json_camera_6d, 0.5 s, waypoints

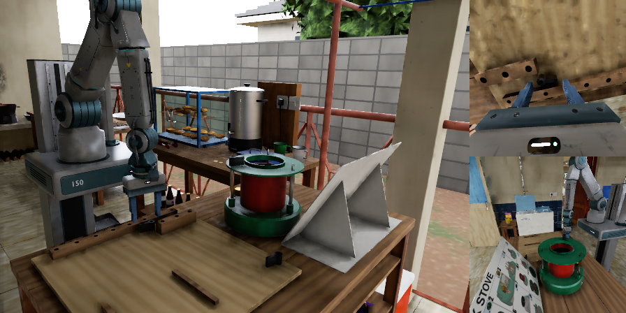R -259 170 958, -2 97 25, -80 13 -58, 60. Camera 1279, 2 -97 -26
{"arm": {"position": [-0.259, 0.170, 0.958], "rotation": [0.598, 0.216, -0.772, -0.801, 0.134, -0.584], "gripper": 0.060}}

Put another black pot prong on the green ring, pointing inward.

{"arm": {"position": [-0.258, 0.191, 0.963], "rotation": [0.593, 0.221, -0.774, -0.805, 0.128, -0.580], "gripper": 0.060}}
